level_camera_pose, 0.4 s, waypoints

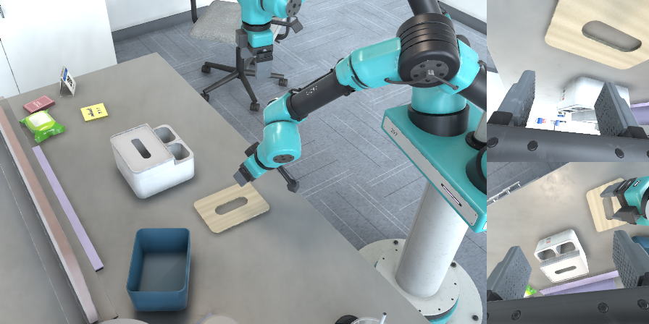R 33 668 1092, 0 100 0, 34 0 -94, 94. L 22 921 958, -38 85 38, -70 0 -71, 69. Camera 1777, 0 68 73, 100 0 0
R508667523500600500534500406094 L505730490462585538430500429069

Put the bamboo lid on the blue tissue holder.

L503734484465593513465500406069
